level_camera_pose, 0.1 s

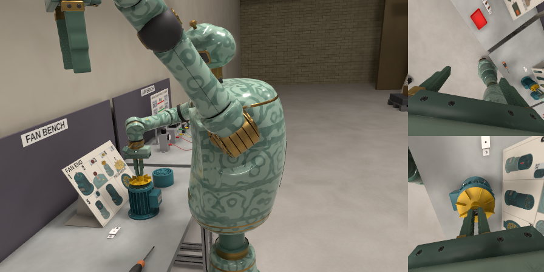R -317 534 1320, -1 100 -1, -100 0 10, 9. L -186 15 467, 0 100 0, -48 0 88, 110. Base. Camera 732, -1 28 96, 100 5 0
R421634580499600499400500510009 L453504367500600500452500588110 B500500500

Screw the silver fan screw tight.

R420634580499600500417500555000
